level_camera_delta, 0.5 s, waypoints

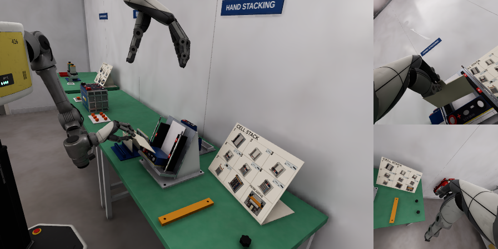R -68 58 547, 0 100 0, 100 0 3, 104, tips 9 -10 133, 25 112 135, 7 113 135, -11 113 131. L -225 444 921, 74 43 51, -38 90 -20, 0, tips 17 -42 134, 25 -56 136, 7 -58 135, -11 -52 132. Base. Camera 682, 3 38 93, 100 -7 0

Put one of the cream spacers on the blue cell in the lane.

R500500500500500500500 L520511503500501500501t500489495i498507497m500503499r500500500 B500500500
